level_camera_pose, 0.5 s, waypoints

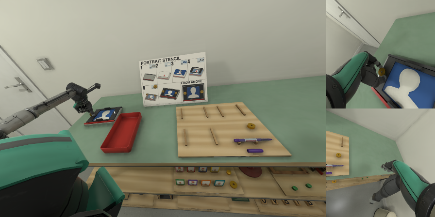R 434 167 111, 0 100 0, 65 0 76, 96, tips 15 -12 123, 21 106 124, 4 106 125, -13 107 122, -28 104 102. L -518 368 547, 0 100 0, 81 0 -58, 13, tips 14 -27 124, 16 -66 125, 7 -45 69, -10 -42 62, -21 -40 56. Base. Head 41 26. Camera 409, -8 58 81, 99 14 0
R608542278500600500565500576096t500500500i500500500m500500500r500500500l500500500 L370592387500600500581500442013t500500500i500500500m500500500r500500500l500500500 B500500500 E500500

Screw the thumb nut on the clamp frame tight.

L370592387500600500581500442000t496484497i504516496m500500499r500500499 E499500
